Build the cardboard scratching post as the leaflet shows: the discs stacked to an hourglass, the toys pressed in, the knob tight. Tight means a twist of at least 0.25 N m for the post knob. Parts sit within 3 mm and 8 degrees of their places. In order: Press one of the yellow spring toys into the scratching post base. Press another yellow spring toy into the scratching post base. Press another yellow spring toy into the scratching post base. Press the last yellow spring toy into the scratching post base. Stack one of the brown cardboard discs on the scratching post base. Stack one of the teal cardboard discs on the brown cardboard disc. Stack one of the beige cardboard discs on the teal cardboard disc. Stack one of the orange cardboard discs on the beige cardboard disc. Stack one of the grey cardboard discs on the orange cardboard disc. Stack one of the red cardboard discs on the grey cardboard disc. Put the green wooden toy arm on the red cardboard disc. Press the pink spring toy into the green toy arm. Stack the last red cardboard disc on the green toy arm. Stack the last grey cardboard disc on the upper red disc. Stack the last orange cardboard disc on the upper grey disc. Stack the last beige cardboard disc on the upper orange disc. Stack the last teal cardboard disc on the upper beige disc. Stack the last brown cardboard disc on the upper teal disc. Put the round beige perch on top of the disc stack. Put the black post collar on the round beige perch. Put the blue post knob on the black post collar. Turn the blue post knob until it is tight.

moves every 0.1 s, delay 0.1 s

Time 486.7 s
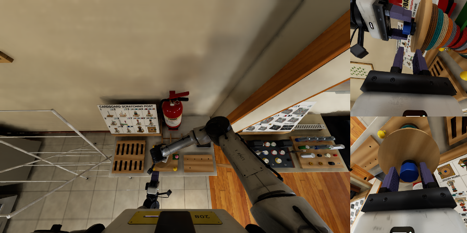C569 R479711254501600500403501524050e548625278 L470709231510502600497600498024e413651165 E500569

hold
R500500500500500500500
hold
R500500500500500500496
hold
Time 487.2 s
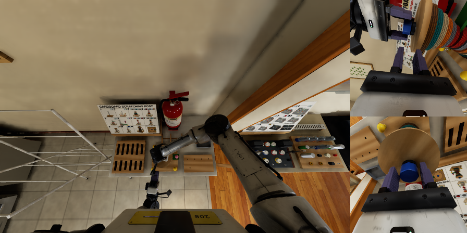C569 R479711254501600500402501520050e548625278 L470709231510502600497600498024e413651165 E500569

hold
R500500500500500500496
hold
R500500500500500500496
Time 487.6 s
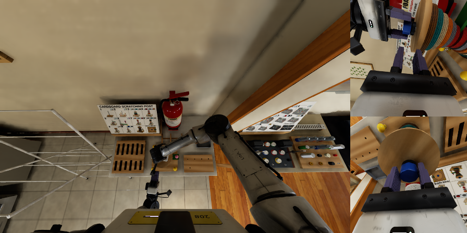C569 R479711254501600500402501520042e548625278 L470709231510502600497600498024e413651165 E500569

hold
R501500500500500500496
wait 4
R500500500
hold
hold
hold
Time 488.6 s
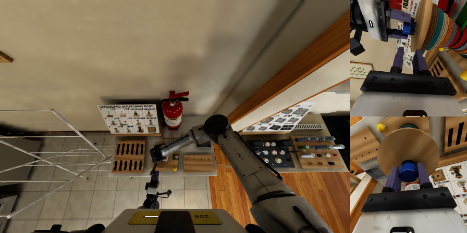C569 R479711254501600500402501520039e547625278 L470709231510502600497600498024e413651165 E500569

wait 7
R500500500500504500500
R500500500500510500500
R500500500500514500500
R500500500500516500500
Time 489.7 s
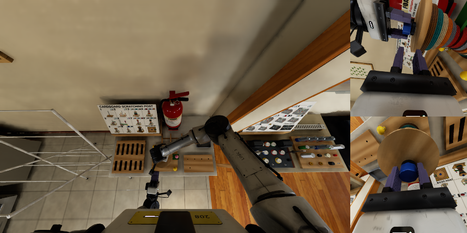C569 R478711254501600500405501532039e548626277 L470709231510502600497600498024e413651165 E500569

R500500500500516500500
R500500500500515500500
R500500500500515499500
R500500500500516499500
